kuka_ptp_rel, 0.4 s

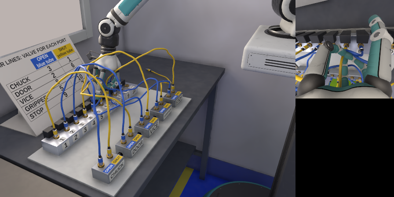R joints -20 58 76 10 41 160, 674 252 957, 5 14 -99, -84 -54 -11, 0, tips 0 -7 133, 89 -29 145, 4 3 131, -6 8 132, -89 -29 146. Torso joints 840. Base. Camera 51 1040 1442, 42 -77 -47, -88 -47 -1

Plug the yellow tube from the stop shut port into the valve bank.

PTP_REL {A1 0.01, A2 -1.08, A3 0.46, A4 -0.11, A5 0.59, A6 0.14}
